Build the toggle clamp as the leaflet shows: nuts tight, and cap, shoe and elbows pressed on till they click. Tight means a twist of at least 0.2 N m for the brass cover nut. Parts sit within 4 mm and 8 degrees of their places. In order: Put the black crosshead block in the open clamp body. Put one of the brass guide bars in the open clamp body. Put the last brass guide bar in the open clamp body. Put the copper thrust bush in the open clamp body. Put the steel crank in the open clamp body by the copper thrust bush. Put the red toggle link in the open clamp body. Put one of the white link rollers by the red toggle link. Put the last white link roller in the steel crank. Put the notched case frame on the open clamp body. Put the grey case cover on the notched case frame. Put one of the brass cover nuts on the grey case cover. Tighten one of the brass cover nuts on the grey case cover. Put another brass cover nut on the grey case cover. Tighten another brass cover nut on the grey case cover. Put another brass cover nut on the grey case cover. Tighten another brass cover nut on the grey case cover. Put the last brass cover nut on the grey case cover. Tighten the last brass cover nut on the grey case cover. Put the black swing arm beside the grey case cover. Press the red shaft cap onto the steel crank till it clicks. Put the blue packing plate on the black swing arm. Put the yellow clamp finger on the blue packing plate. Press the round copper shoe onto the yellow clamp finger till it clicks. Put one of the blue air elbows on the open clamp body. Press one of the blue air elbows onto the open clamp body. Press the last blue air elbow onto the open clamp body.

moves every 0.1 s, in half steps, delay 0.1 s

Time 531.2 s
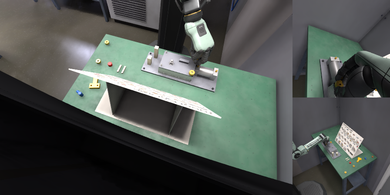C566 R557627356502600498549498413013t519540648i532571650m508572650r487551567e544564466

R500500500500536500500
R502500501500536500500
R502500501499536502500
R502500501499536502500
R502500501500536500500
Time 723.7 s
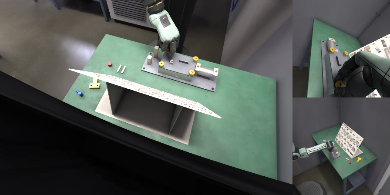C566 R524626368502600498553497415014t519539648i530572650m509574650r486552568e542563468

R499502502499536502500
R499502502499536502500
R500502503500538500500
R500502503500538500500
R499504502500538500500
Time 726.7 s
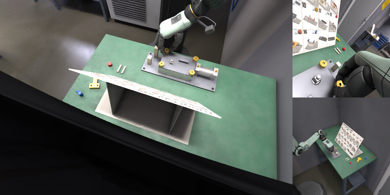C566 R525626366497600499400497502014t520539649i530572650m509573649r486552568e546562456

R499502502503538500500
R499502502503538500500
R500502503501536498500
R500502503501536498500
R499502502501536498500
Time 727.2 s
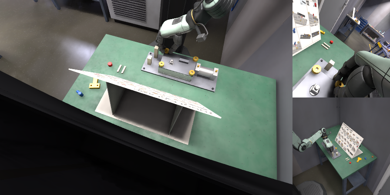C566 R525626365497600500407497537014t520539649i530572650m509573649r486552568e547559444

R499502502501536498500
R500502503500534500500
R500502503502522501500t499518494i499491497m499492497
hold
R500502503501500498500
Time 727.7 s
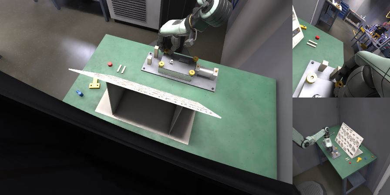C566 R524626365497600500422497563014t519539649i530571650m509572649r486552568e547556434

hold
Rt500514496i498494498m500494498
Rt500505499i499498499m500498499
Rt500499500i500501500m500501500
hold
Ri500501500m500501500
Rt500500499i500501500m500501500
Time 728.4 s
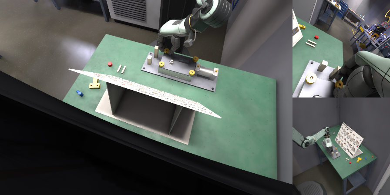C566 R524626366497600501423497564018t519536649i531572650m508573649r486552568e547556434

Rt500498500i500503500m500503500
Rt500498500i500503500
Rt500498500
Rt500499500i500502500m500501500r500499503
Rt500501500m500501500r500498507
Rt500501500r500497508
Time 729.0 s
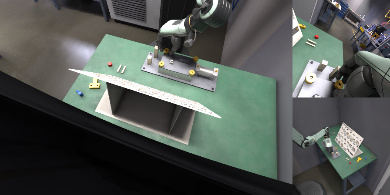C566 R525626366497600501423497564024t519534649i531577650m508576649r486551568e547556434

Rr500498507
Rr500499505
Ri499500500
R500500500500498500500
R500498500500484500500m500501500r500500501
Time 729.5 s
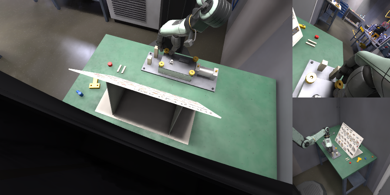C566 R525626366497600501423497564024t519535649i531577650m508577649r486548579e547556434

R500494500500470500500
R500492503500464500500
R499492502500462500500
R500496500500462500500
R502500501500464500500
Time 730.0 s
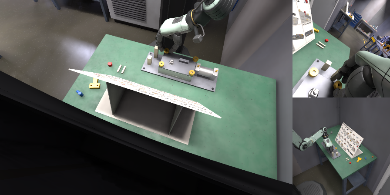C566 R525625366497600501409497541024t519535649i530577650m508578649r486548580e547559442

R500500500497464500500
R500500500497464500500
R500500503500464500500
R500500503500462500500
R500500500497462500500
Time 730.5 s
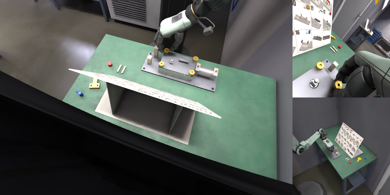C566 R525625366497600500401497510024t519535649i530577650m508578649r486548580e546562454

R500500500497464500500
R499500502500464500500
R499502502500464500500
R499502502498464499500
R500500500498464499500
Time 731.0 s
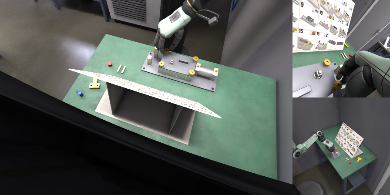C566 R525625366498600499403498474024t519535649i530577650m508578649r486548580e545563466

R500500500499464502500
R500500503499464502500
R499500502498462499500
R500500500498462499500
R500500500500464500500
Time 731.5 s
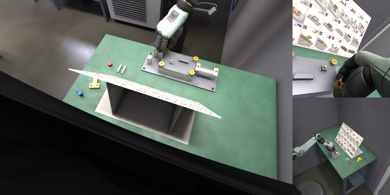C566 R525625367498600498421498439024t519535649i530577650m508578649r486548580e544563476

R499500502500464500500
R499500502498464499500
R499500502498464499500
R500500500498464499500
R500500500500464500500
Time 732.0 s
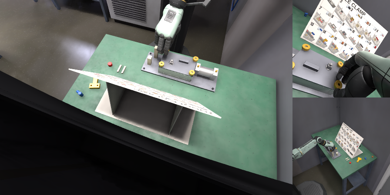C566 R525625367499600498445498417024t519535649i530577650m508578649r486548580e545563482

R499500502500464500500
R497500500500462500500
R498500499500462500500
R500500500500464500500
R499500502498464499500
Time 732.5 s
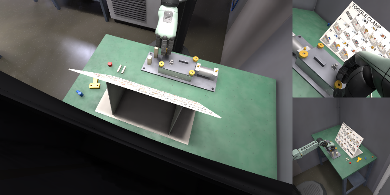C566 R525625368500600498481498402024t519535649i530577650m508578649r486548580e546563482

R499500502498464499500
R497500500500464500500
R498500499500462500500
R500500500500462500500
R500500500502464501500
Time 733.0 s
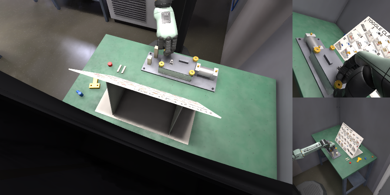C566 R524625368501600497513497401024t519535649i530577650m508578649r486548580e546563477

R498500499503464500500
R500502500501464498500
R498500499500462500500
R498500499500462500500
R500500500501464498500
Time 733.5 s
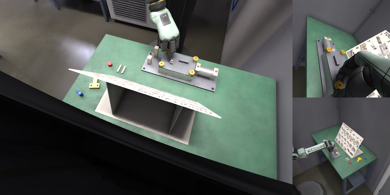C566 R524625368501600498551497414024t519535649i530577650m508578649r486548580e542563469

R500500500501464498500
R498498499500464500500
R498500499502464501500
R498500499503464500500
R500500497501464498500
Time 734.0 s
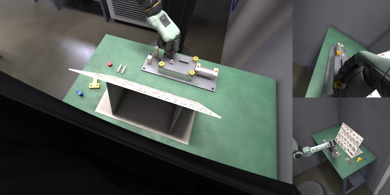C566 R523625368502600498578498437024t519535649i530577650m508578649r486548580e537562459

R501500498501464498500
R500500500500462500500
R498498499500462500500
R498498499502464501500
R500500500502464501500
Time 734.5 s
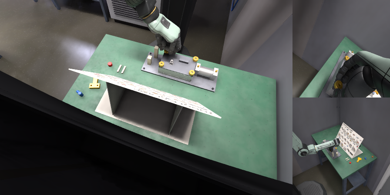C566 R523625368503600499595497469024t519535649i530577650m508578649r486548580e531560448

R501500498501464498500
R501500498501464498500
R498498499500464500500
R500498500500464500500
R501500498502462501500
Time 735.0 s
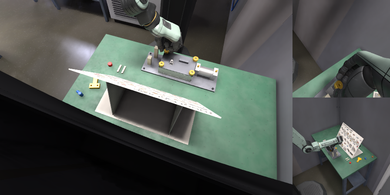C566 R523625367503600500600497504024t519535649i530577650m508578649r486548580e528556438

R501502498502462501500
R500502500500464500500
R500504500500464500500
R498504499502466501500
R500502500502480501500
